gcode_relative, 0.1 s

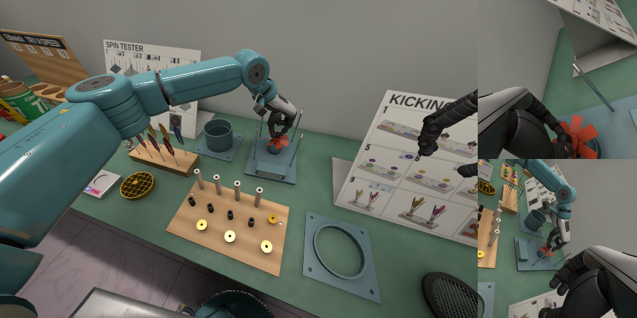R 419 -245 258, 0 0 -100, 76 65 0, 30, tips 15 25 124, 21 69 125, 4 70 125. L 629 -25 92, 1 3 -100, -46 89 2, 4, tips 15 -34 124, 15 -61 126, 7 -44 66. Base. Head 12 49. Camera 213 16 426, 64 13 -76, 21 -98 0

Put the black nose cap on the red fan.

T1 G91 G1 X0.0 Y0.0 Z0.0 A0.0 B0.0 C0.0 S29.9
T2 G91 G1 X-0.1 Y0.0 Z-0.6 A0.0 B0.0 C0.0 S0.0
